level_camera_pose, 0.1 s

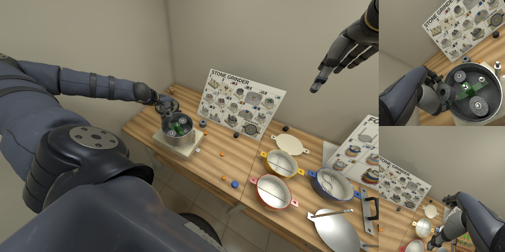R 319 194 308, 0 100 0, 64 0 77, 96, tips 15 -12 123, 21 106 124, 4 106 125, -13 107 122, -28 104 102. L -106 514 485, 0 100 0, -53 0 -85, 25, tips 16 -19 124, 15 -73 125, 6 -45 62, -10 -43 56, -22 -42 51. Base. Head 40 52. Camera 711, 0 78 62, 100 0 0
R580549327500600500564500577096t500500500i500500500m500500500r500500500l500500500 L474628371500600500447500415025t500500500i500500500m500500500r500500500l500500500 B500500500 E500500

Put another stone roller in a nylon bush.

L474629371500600500447500415010t501483496i502517496m500501501
